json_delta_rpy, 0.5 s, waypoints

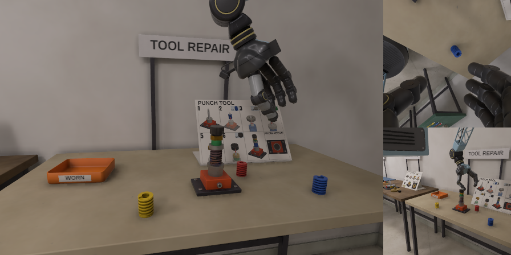R 640 208 1090, 8 -51 -86, 81 -46 35, 64, tips 0 -45 176, 30 42 178, 0 42 178, -30 42 178. Camera 90 371 1124, 98 11 -18, 11 -99 1

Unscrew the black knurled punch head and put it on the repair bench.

{"arm": {"position": {"x": 23.9, "y": 60.8, "z": -4.7}, "rotation": {"roll": 21.1, "pitch": -10.5, "yaw": -53.3}, "grip": 0.43, "thumb": {"thumb_x": 0.0, "thumb_y": -0.1, "thumb_z": 0.0}, "index": {"index_x": 0.0, "index_y": 1.2, "index_z": 0.0}, "middle": {"middle_x": 0.0, "middle_y": 1.2, "middle_z": 0.0}, "ring": {"ring_x": 0.0, "ring_y": 1.2, "ring_z": 0.0}}}
